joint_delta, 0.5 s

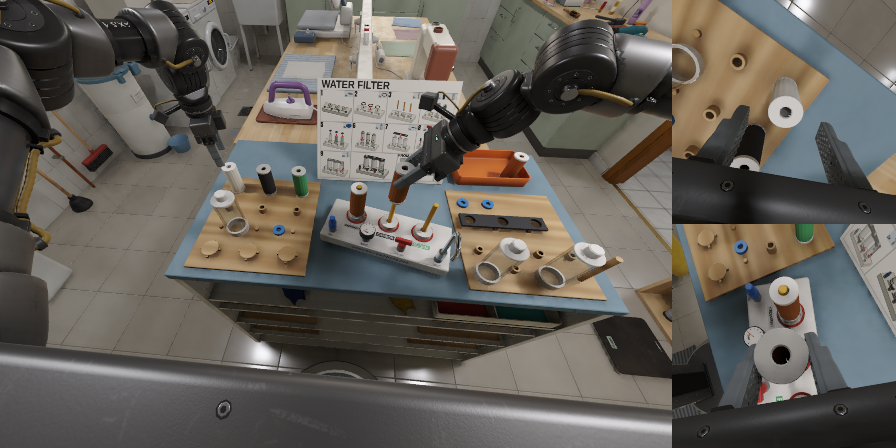R joints 102 38 -94 109 -55 14 -92, 533 -103 1097, 10 56 -82, 98 -18 0, 40. L joints 110 25 -134 59 -68 34 -126, 654 377 1033, 0 0 -100, 94 35 0, 66. Torso joints 771. Camera 124 6 1458, 59 5 -80, 9 -100 0

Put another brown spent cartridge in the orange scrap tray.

R530496516491479531514490
